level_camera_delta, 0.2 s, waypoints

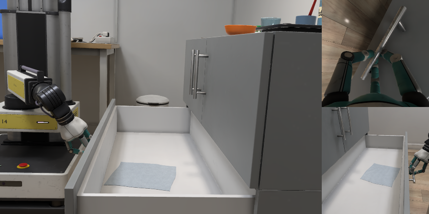R -244 392 1133, 44 85 29, 88 -47 5, 3, tips 0 -12 142, 8 6 148, -7 2 146. Camera 765, 1 19 98, 100 -4 0

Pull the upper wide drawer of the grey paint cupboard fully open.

R499500500500500500525t500485503i514506497m485509499
